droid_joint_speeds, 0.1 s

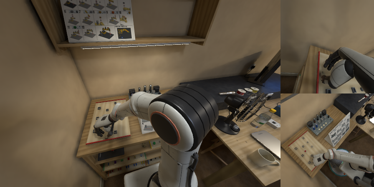R joints -22 4 132 56 33 -102, 450 285 882, -1 5 -100, 46 89 3, 31, tips 21 40 177, 33 92 178, 9 92 178, -14 57 94, -30 56 85. Torso joints 465. Base. Camera 24 134 1545, 77 -21 -61, -27 -96 0

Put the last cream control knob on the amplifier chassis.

[0.00, 0.06, 0.07, 0.37, -0.15, -0.20, 0.78, 0.000, 0.000, 0.000, 0.000, 0.000, 0.000, 0.000, 0.000, 0.000, 0.000, 0.000, 0.000, 0.000, 0.000, 0.000, 0.000, 0.000, 0.000, 0.00]
